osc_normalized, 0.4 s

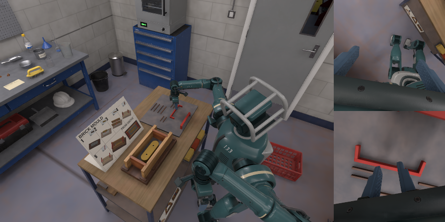R 270 -566 78, -11 1 -99, 12 99 0, 30. L 320 267 403, 0 0 -100, 0 -100 0, 110. Base. Camera 474 570 1135, -8 -72 -69, -99 11 0

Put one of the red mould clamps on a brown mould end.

[-0.021, -0.038, -0.010, 0.066, 0.132, -0.891, 0.46, 0.000, 0.000, 0.000, 0.000, 0.000, 0.000, -1.00, 0.000, 0.000, 0.000]
